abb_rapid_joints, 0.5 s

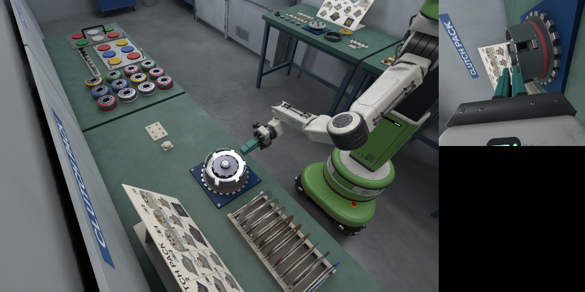R joints -10 69 121 103 13 -98 155, 827 -244 974, 98 -1 -22, -22 1 -98, 9. Torso joints 576. Base. Camera 1280 207 1721, -38 -54 -75, -82 58 1
MoveAbsJ [-9.9,68.5,120.8,103.2,12.8,-98.3,154.9], vmax, fine, tool0;
g_MoveTo 8.6;
Set_torso [576.1];
Set_base [0.0,0.0,0.0];

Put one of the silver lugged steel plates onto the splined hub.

MoveAbsJ [-10.1,69.1,120.5,102.6,12.4,-97.3,155.0], vmax, fine, tool0;
g_MoveTo 9.3;
